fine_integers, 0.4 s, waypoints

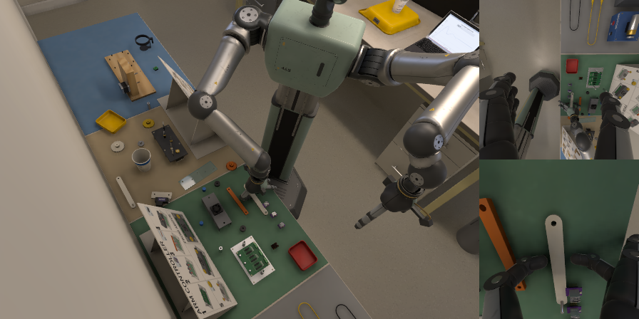R 424 -15 862, 0 0 -100, -82 57 0, 32, tips 0 -26 129, 23 101 131, 0 24 130, -23 103 129. L 560 365 1326, 0 0 -100, 77 -63 0, 126, tips 0 76 145, 23 -74 147, 0 -74 147, -23 -74 147. Base. Camera 1077 73 2160, -52 -14 -84, -38 92 8
42393,-1462,86223,-14523,27803,-13,3201,0,-2585,12881,2303,10090,13076,0,2386,13026,-2303,10305,12873,55966,36533,132638,28351,13445,-23,12610,0,7574,14486,2303,-7406,14654,0,-7407,14654,-2303,-7407,14654,0,0,0

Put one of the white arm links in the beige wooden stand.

42312,-1494,86157,-14525,27800,-14,2356,0,-2084,12881,2303,10319,12852,0,1956,13020,-2303,10324,12909,55955,36533,132652,28361,13451,-15,12610,0,7575,14485,2303,-7408,14653,0,-7408,14653,-2303,-7408,14653,6,-6,0
